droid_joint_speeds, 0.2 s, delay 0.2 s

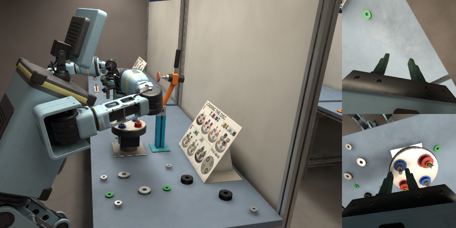R joints 128 7 -83 97 -79 97 -70, 416 42 213, 0 0 -100, 32 95 0, 33. L joints 131 63 -93 90 -84 98 -135, 526 423 192, 0 0 -100, -30 95 0, 52. Torso joints 388. Base. Camera -208 -1250 719, 55 77 -32, 82 -56 6

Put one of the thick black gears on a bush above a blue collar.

[-0.04, 0.50, 0.05, 0.19, -0.01, 0.11, -0.30, 0.70, 0.00, 0.01, 0.00, 0.00, 0.00, 0.00, -0.01, 0.53, 0.000, 0.000, 0.000, 0.00]
